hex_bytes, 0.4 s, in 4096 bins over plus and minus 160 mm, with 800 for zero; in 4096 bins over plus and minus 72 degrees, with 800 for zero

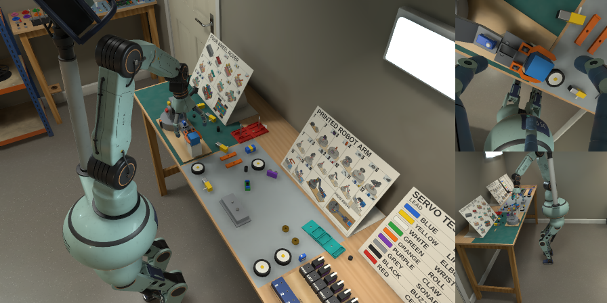R -174 991 1174, 9 100 -1, 48 -5 -87, 121, tips 0 -68 147, 59 34 147, -60 35 147. Base. Camera 2008, -1 70 71, 100 1 0

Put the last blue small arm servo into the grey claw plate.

8AEC528AA7F17EE8595898008668077667A68088947A4806800800800
